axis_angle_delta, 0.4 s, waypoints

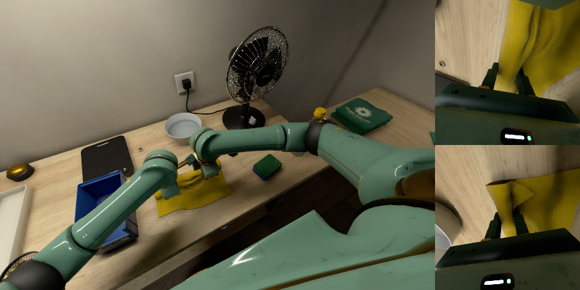R 433 -128 24, 25 0 -97, -97 0 -25, 26. L 428 0 26, 33 0 -94, -94 0 -33, 38. Base. Head -25 50. Camera 115 -33 555, 58 -27 -77, -42 -91 0

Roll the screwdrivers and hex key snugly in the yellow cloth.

right position: -0.2 0.0 0.4; rotation: 0.00 -1.00 0.02 12.8; gripper: 2.2
left position: -0.1 0.1 0.3; rotation: 0.02 -1.00 0.02 13.0; gripper: 3.3
base: 0.0 0.0 0.0
